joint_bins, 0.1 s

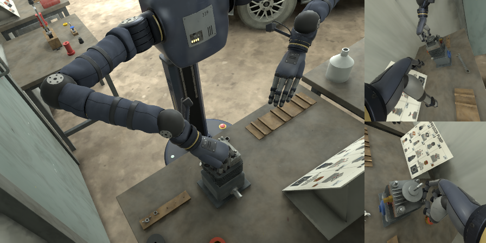R joints 104 64 -114 109 93 -40 -2, 523 -234 205, 0 1 -100, 71 71 1, 0, tips 10 39 104, 26 55 108, 7 45 70, -10 41 62, -22 41 56. L joints 85 57 -87 126 83 -43 9, 439 76 248, 4 -19 -98, -47 87 -18, 96, tips 15 14 122, 21 -109 123, 4 -109 124, -13 -109 121, -28 -107 100. Torso joints 693. Base. Camera 896 -456 894, -63 25 -74, 52 84 -16

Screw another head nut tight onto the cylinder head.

128 128 128 128 128 128 128 0 128 128 128 128 128 128 128 128 128 128 128 128 128 128 128 128 128 128 128 128 128 128 255 128 128 128 128 128 128 128 128 128 128 128 128 128 128 128 128 128 128 128
